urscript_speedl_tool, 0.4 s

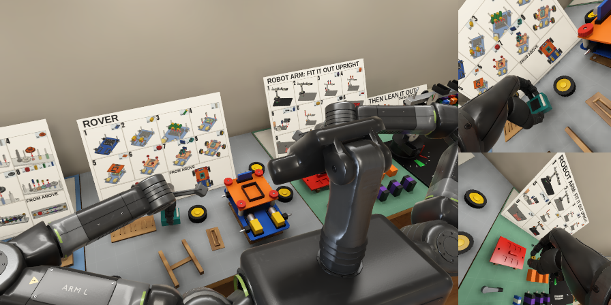R 296 610 732, 31 95 4, -12 0 99, 0, tips 15 36 125, 16 57 125, 6 44 74, -9 40 67, -21 39 60. L -162 702 570, 0 100 0, 19 0 -98, 35, tips 15 -22 124, 24 -72 125, 6 -72 125, -9 -40 58, -21 -40 53. Base. Camera 758, 0 64 77, 100 0 0

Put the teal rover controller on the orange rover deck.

speedl(in_tool([0.000, 0.000, 0.000, 0.00, 0.00, 0.00]), a=5) # right
rq_move(253) # right
set_thumb([0.000, 0.000, 0.000]) # right
set_index([0.000, 0.000, 0.000]) # right
set_middle([0.000, 0.000, 0.000]) # right
set_ring([0.000, 0.000, 0.000]) # right
set_little([0.000, 0.000, 0.000]) # right
speedl(in_tool([0.065, 0.003, -0.097, 0.00, 0.00, 0.43]), a=5) # left
rq_move(203) # left
set_thumb([0.000, 0.000, 0.000]) # left
set_index([0.000, 0.000, 0.000]) # left
set_middle([0.000, 0.000, 0.000]) # left
set_ring([-0.002, -0.002, -0.002]) # left
set_little([0.000, 0.000, 0.000]) # left
set_base([0.000, 0.000, 0.000])
